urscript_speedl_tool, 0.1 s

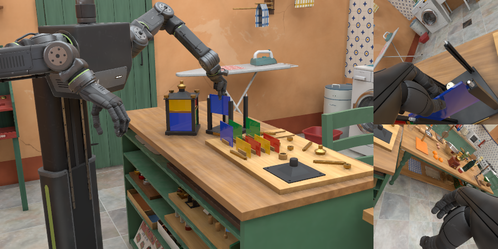R -188 271 959, 0 100 0, 98 0 -17, 40, tips 13 13 104, 18 66 105, 3 66 106, -10 66 102, -23 68 92. L 142 388 1870, -4 100 3, -52 0 -86, 0, tips 12 -32 105, 20 -43 106, 5 -46 105, -9 -36 47, -18 -35 42. Base. Camera 572, -1 26 96, 100 3 0

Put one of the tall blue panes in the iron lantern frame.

speedl(in_tool([0.000, 0.000, 0.000, 0.00, 0.00, 0.00]), a=5) # right
rq_move(127) # right
set_thumb([0.000, 0.000, 0.000]) # right
set_index([0.000, 0.000, 0.000]) # right
set_middle([0.000, 0.000, 0.000]) # right
set_ring([0.000, 0.000, 0.000]) # right
set_little([0.000, 0.000, 0.000]) # right
speedl(in_tool([0.009, -0.002, 0.159, 0.00, 0.00, 0.00]), a=5) # left
rq_move(255) # left
set_thumb([0.000, 0.000, 0.000]) # left
set_index([0.000, 0.000, 0.000]) # left
set_middle([0.000, 0.000, 0.000]) # left
set_ring([0.000, 0.000, 0.000]) # left
set_little([0.000, 0.000, 0.000]) # left
set_base([0.000, 0.000, 0.00])
